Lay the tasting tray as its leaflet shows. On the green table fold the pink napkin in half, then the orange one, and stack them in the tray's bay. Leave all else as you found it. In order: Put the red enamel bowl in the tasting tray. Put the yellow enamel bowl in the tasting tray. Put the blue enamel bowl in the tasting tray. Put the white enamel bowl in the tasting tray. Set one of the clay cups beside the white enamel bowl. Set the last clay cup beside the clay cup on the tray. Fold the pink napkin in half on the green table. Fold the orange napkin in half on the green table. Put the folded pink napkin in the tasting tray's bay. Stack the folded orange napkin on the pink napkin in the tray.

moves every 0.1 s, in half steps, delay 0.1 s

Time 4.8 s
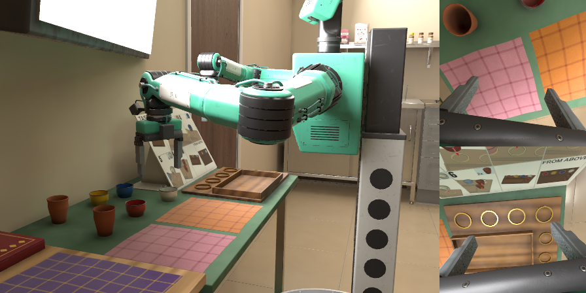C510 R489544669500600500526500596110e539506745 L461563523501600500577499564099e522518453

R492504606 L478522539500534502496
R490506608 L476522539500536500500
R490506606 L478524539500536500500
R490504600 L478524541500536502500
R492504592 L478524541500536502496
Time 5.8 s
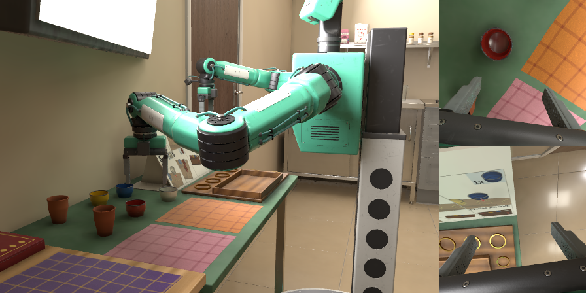C510 R484547713500600500526500596110e564510758 L448577544501600500600499503091e503534469

L478524537500534500500
L478522537500534502500
L480520535500532502497
L484514525500524502500
L491508515500514500500
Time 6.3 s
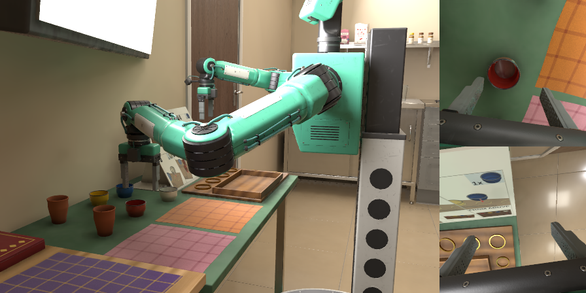C510 R484547714500600500527500596110e564510758 L442583554501600500596499471084e495539478

L498504508500508500500
hold
hold
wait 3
R504496498 L500498498
hold
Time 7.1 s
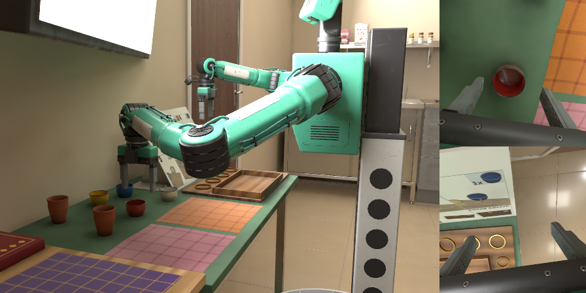C510 R484547713500600500527500596110e564510758 L441585556501600500593499464084e494540481

L502498498
hold
hold
L498512496
L494528492
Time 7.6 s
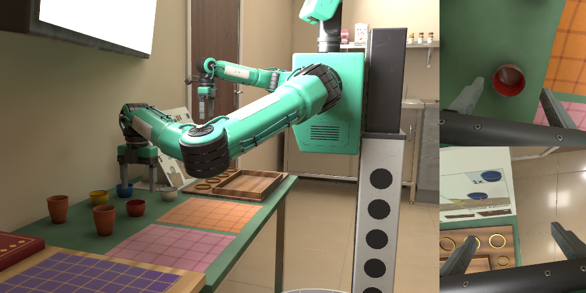C510 R484547713500600500527500596110e564510758 L441585556501600500593499464084e494540480

L494546492
L496554492
L498546496
L500532498502500500466
L502516500
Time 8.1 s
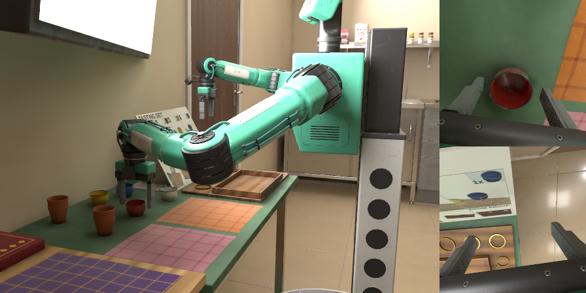C510 R484547713500600500527500596110e564510758 L439597554501600500593499464084e496543480

L502506500500500502500
Le494496500
Re498496500 L502502500
hold
hold
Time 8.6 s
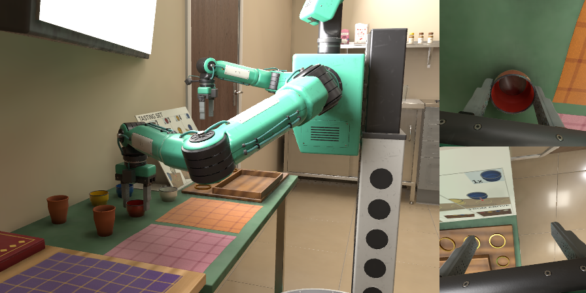C510 R484547713500600500527500596110e564510758 L439598554500600500593500464059e496543480

hold
hold
L502482500
L504460502
L511434513500504500500
L522420527500508500500
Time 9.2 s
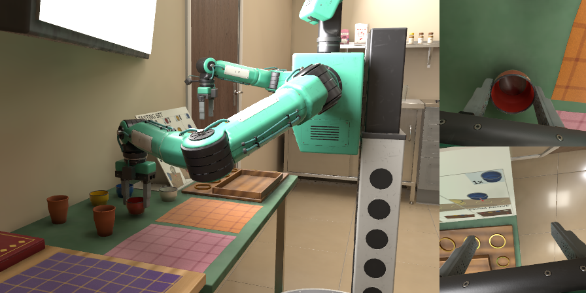C510 R484547713500600500527500596110e564509758 L439595555500600500593500464059e495542480

L537428550500514500500
L550450571500522500500
L559476584500526498500
L561490586500526498500
L563498588500526500500
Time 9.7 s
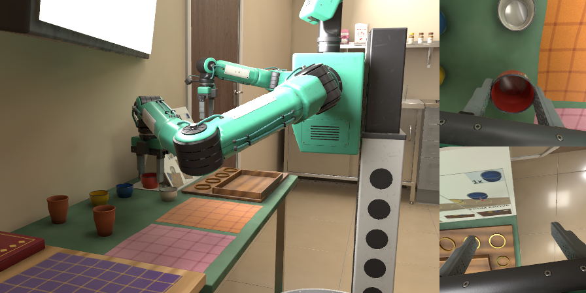C510 R484547713500600500527500596110e564509758 L449580569500600500587500450059e489540486

L563498588500526500500
L565498588500528500500e458496564
L563498588500528500500e458490566
L561498586502526500500e464498574
L563498588502526498500e463486578
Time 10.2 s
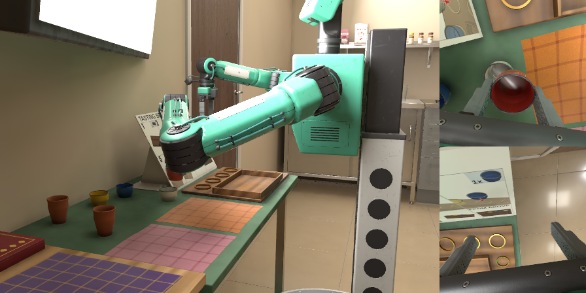C510 R484547713500600500527500596110e564510758 L466580592500600499572500431059e480542502

L561498586500526498500e465484582
L559500586500526500500
L555518577502524500500
L544532561502520500500
L528538536500512500500
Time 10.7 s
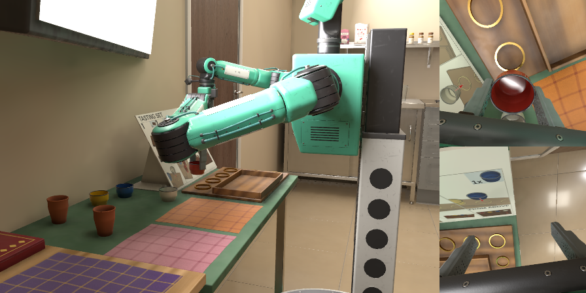C510 R484547714500600500527500596110e564510758 L481581616500600500553499416059e472542524

L511534513
L504522500
L500506498502500500500
L500498498
hold
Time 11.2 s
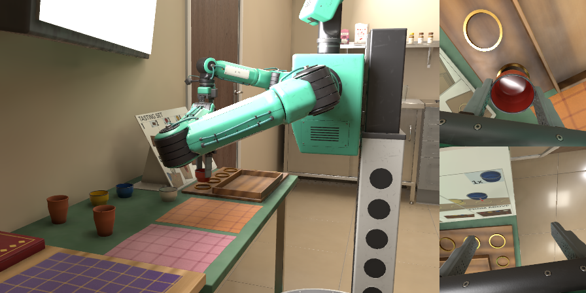C510 R484547713500600500527500596110e564510758 L485589620501600500549499413059e473546529

L502500496
L500510494
L500520492
L500522492
L500518494
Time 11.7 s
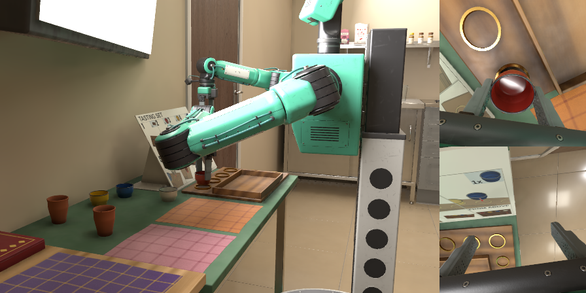C510 R484547714500600500527500596110e564510758 L485591620501600500549500413059e473547528

L500512498
L500510498
hold
L502500498
hold
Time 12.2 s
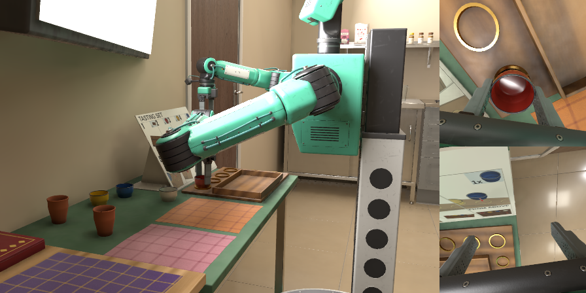C510 R484547714500600500527500596110e564510758 L485594619500600500549500413059e474548527

hold
L502498498500500500519
hold
hold
hold
L500488498
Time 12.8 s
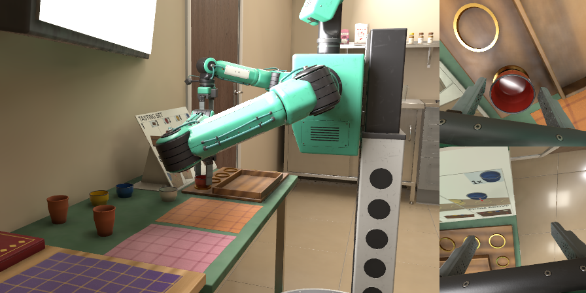C510 R484547714500600500527500596110e564510758 L485594619501600500549499413078e474548527

L500468498
L491448489500496500500
L471432474500492500500
L449440455500486500500
L432466438500480500500
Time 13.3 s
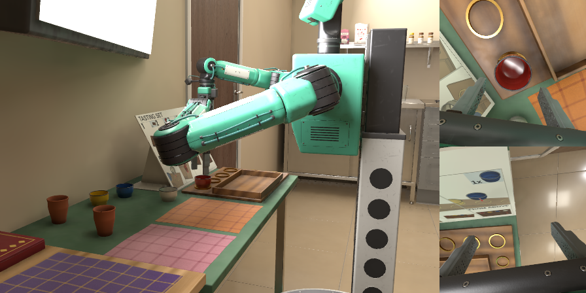C510 R484547714500600500527500596110e564510758 L480583616500600500552500415078e473544526

L420488429500476500503
L414496427500476500500
L414498429500476500500
L416500429500474500500
L414500431500474502500
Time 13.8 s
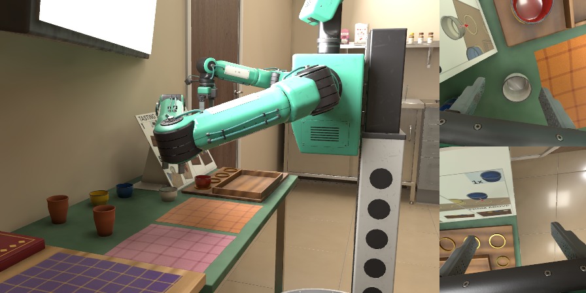C510 R484547713500600500527500596110e564510758 L458580598501600500570499428081e476538509

L410498436500476502500
L403496444500476502500
L400498456500474500500e494484502
L396498466500474500503
L391498477500474502500
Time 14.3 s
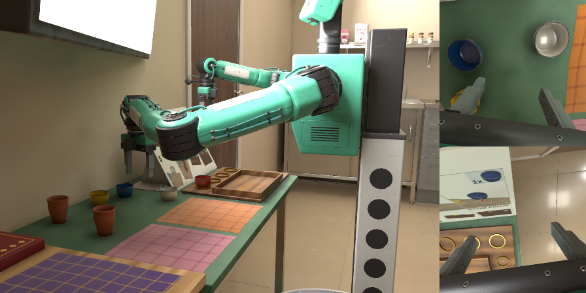C510 R484547713500600500527500596110e564510758 L433581583501600500584499446081e478535502

L395500484500476502500
L399502488500478502500
L422510491500482502500
L456524495
L484526499
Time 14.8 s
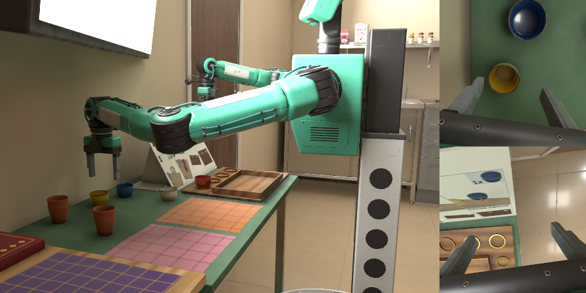C510 R484547713500600500526500596110e564510758 L408583579502600501593499464084e473533512

L498514500500498502500
L502502500500498502500
hold
hold
L498512496
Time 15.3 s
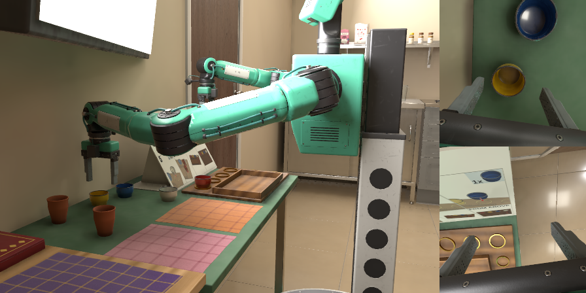C510 R484547713500600500527500596110e564510758 L407585580501600500594500465084e473534513

L494526494
L492542492
L494548494
L498544496
L502532498500500500466e500508508
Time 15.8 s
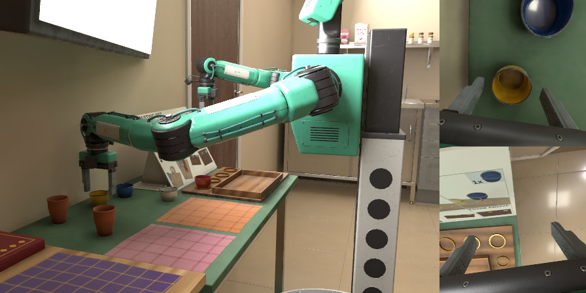C510 R484547713500600500527500596110e564510758 L405595578501600500594499465084e474538514

L502516498
hold
L502500500
hold
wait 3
L502480500
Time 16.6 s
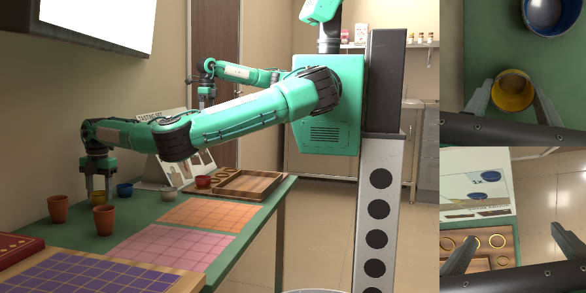C510 R484547713500600500527500596110e564510758 L405598578501600500594499465058e474539515

L502454500
L504422500
L514406503500502500500
L541414514500508500500
L571436526500514500500
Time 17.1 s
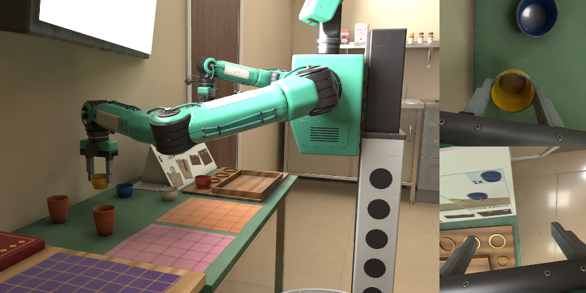C510 R484547713500600500527500596110e564510758 L407582579500600500593500464058e473534513

L590464537500518500500
L602484542500520500500e507502484
L608498544500520498500
L608500544500520498500
L608502542500520498500
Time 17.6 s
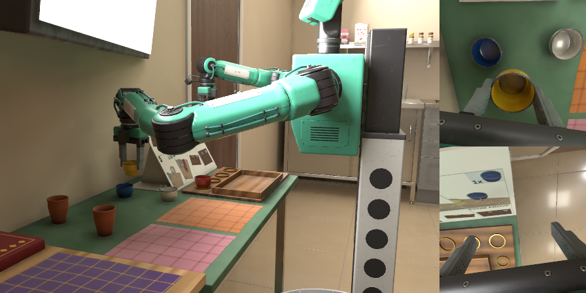C510 R484547713500600500527500596110e564510758 L432575589499600500586501449058e475532507

L608502544500522498500
L603500548500522498500
L601500554500520498500
L596502562500520498500
L592500570500522498500
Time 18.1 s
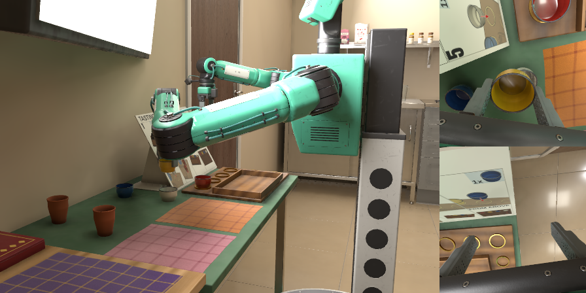C510 R484547713500600500527500596110e564510758 L459576602500600500575500433058e474536511

L584498577500522500500e480502573
L577498581500520500500e475478581
L573498585500520500500e477476587
L573498587500520500500e484492595
L571504586500520498500e494506600
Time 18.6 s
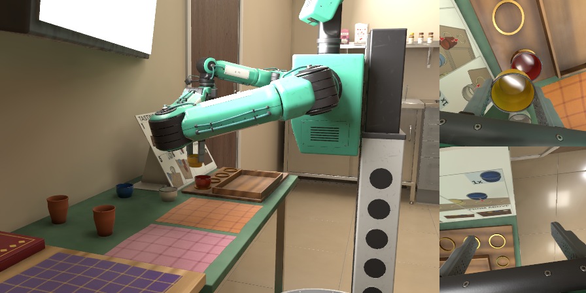C510 R484547713500600500527500596110e564510758 L480576624500600499560500420058e469535530

L565512584502520498500
L552540565502514500500
L536566542502510500500
L517564519
L506546504
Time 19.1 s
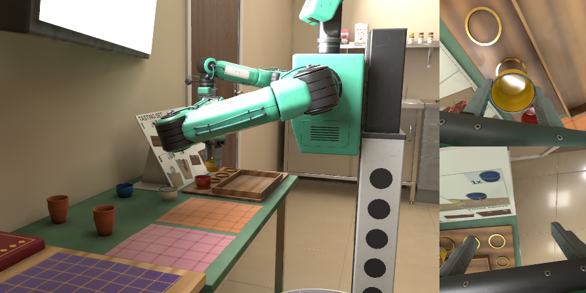C510 R484547714500600500527500596110e564510758 L493586641501600499549499413058e470540551

L502524498
hold
hold
hold
L498500498
L496504498
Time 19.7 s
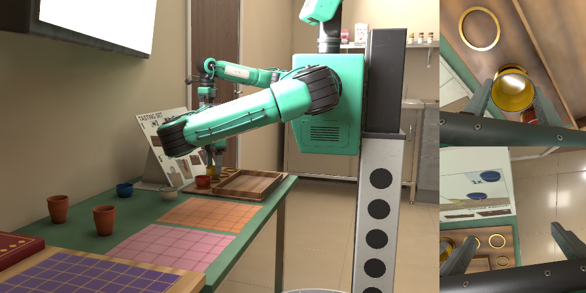C510 R484547714500600500527500596110e564510758 L493591641501600500549500413058e471543551

L498510498
L500514498
L500514498
L500510498
hold
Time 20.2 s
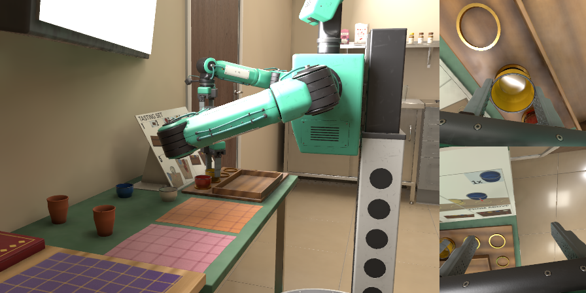C510 R484547714500600500527500596110e564510758 L493594642501600500549500413058e472545551

hold
hold
L502498498500500500520
hold
hold
hold
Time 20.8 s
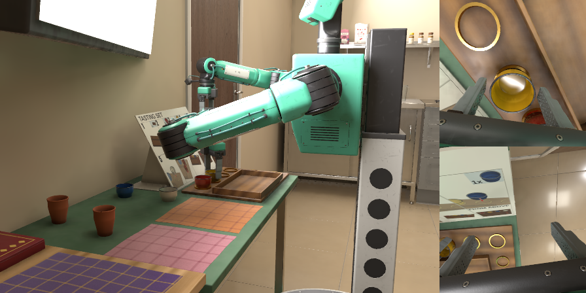C510 R484547714500600500527500596110e564510758 L493594642501600500549500413078e472545551

L502488498
L502472496
L495450488500496500500
L484432473500490500500
L471438452500482500500
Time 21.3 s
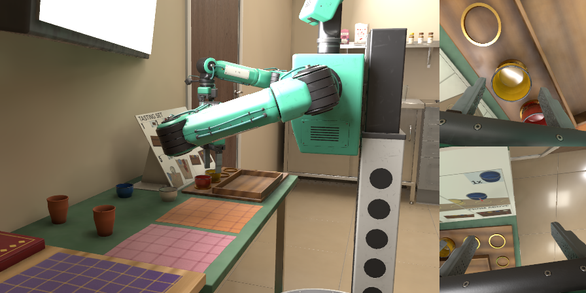C510 R484547714500600500527500596110e564510758 L492587640501600500551500414078e471542550

L456464429500474500500
L447486415500468500503
L443494408500464500500
L445498409500464500500
L445498411500466500500
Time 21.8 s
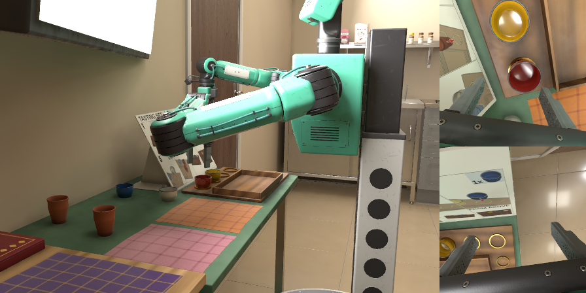C510 R484547713500600500526500596110e564510758 L479580620501600500572500431081e470538531

L441498412498466500500
L439500416498466500500e519484421
L430500424500468500500
L418498437500472500503
L410498461500478500500
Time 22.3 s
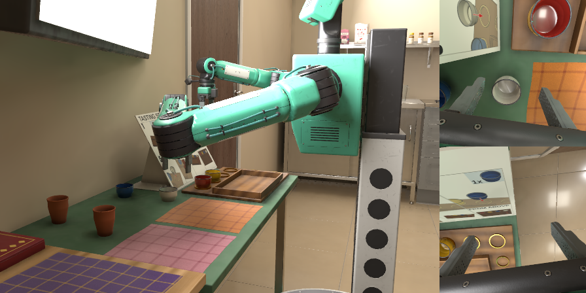C510 R484547713500600500527500596110e564510758 L461580599501600501590500455082e475535508

L401498484500486502500
L397498506500492502500
L401498522
L406500528
L412504529
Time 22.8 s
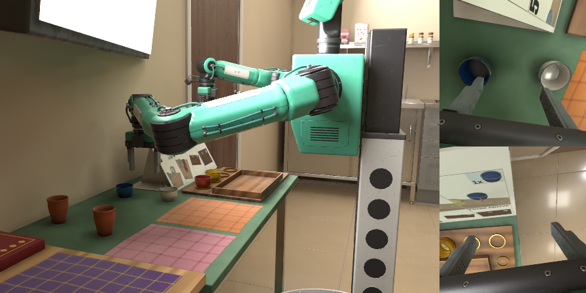C510 R484547713500600500527500596110e564510758 L435581598501600500594499465084e473534512

L431512522
L461524514
L488524505
L500512502
hold
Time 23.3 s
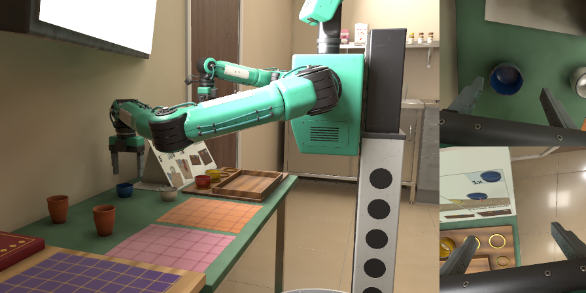C510 R484547713500600500526500596110e564510758 L423585602501600500593499464084e470534522

hold
hold
L496510496
L490526493e500504506
L488542493
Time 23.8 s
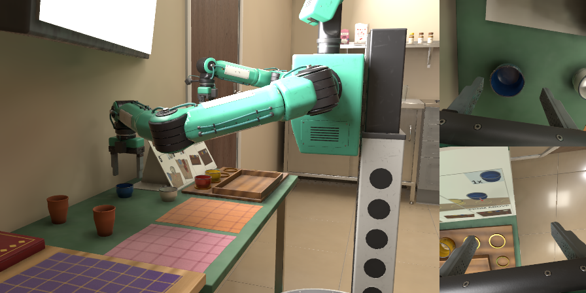C510 R484547713500600500527500596110e564510758 L422587602500600500593500464084e471535522

L490550495
L498546496
L500532498500500500466
L502514498
L502504498
